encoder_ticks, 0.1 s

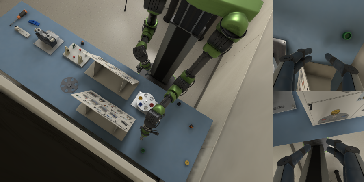R joints -14 -25 140 38 -98 120, 286 -101 91, 0 0 -100, -9 -100 0, 41, tips 0 -29 146, 12 29 146, -12 29 146. L joints -9 27 82 -12 -71 -162, 683 147 96, -1 0 -100, 99 16 -1, 33, tips 0 26 146, 12 -25 147, -12 -24 147. Torso joints 639. Base. Camera 904 68 1328, -34 -10 -93, -54 84 11
1889,1767,3637,2478,938,3412,41,0,-29,146,12,29,146,-12,29,146,1944,2354,2983,1908,1237,206,33,0,26,146,12,-25,147,-12,-24,147,639,0,0,2048

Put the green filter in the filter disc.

1889,1767,3637,2478,937,3412,41,0,-30,145,12,28,147,-12,28,147,1993,2443,2815,1915,1323,204,33,0,25,145,12,-25,146,-12,-24,146,639,0,0,2048
